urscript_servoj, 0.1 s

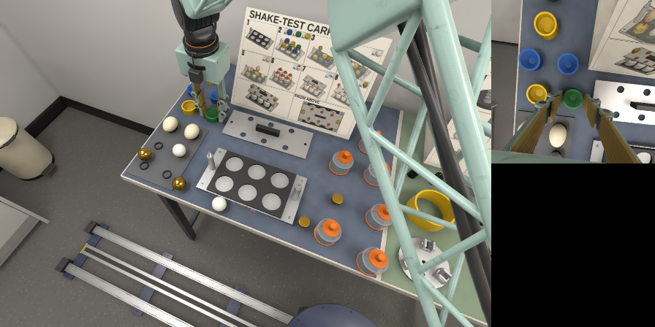R joints 37 47 84 0 49 53, 740 -538 28, 0 0 -100, -100 0 0, 57. Torso joints 59. Base. Camera 404 -31 680, 20 -47 -86, -92 -39 0
servoj([0.6486, 0.8221, 1.4650, -0.0003, 0.8558, 0.9200])
rq_move(172)
set_torso([0.059])
set_base([0.000, 0.000, 0.0000])

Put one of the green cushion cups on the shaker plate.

rq_move(189)
